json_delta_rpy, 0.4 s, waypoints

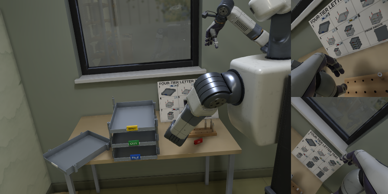R 608 -47 553, 0 0 -100, 100 0 0, 96, tips 15 -12 123, 21 106 124, 4 106 125, -13 107 122, -28 104 102. L 585 75 167, 5 1 -100, -98 -19 -5, 23, tips 14 -28 124, 24 -66 125, 6 -66 125, -10 -40 66, -21 -39 59. Base. Camera -579 564 761, 92 -16 -36, -20 -98 -8

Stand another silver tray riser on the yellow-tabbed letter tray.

{"right": {"position": {"x": 0.2, "y": 0.3, "z": -0.4}}, "left": {"position": {"x": 7.2, "y": -87.3, "z": -57.8}, "rotation": {"roll": -0.2, "pitch": -0.1, "yaw": -1.7}, "grip": 0.26, "thumb": {"thumb_x": 0.0, "thumb_y": 0.5, "thumb_z": 0.0}, "index": {"index_x": 0.0, "index_y": 0.1, "index_z": 0.0}, "middle": {"middle_x": -0.5, "middle_y": -0.5, "middle_z": 0.0}, "ring": {"ring_x": 0.0, "ring_y": 0.1, "ring_z": -0.1}, "little": {"little_x": -0.6, "little_y": -0.1, "little_z": -0.7}}}
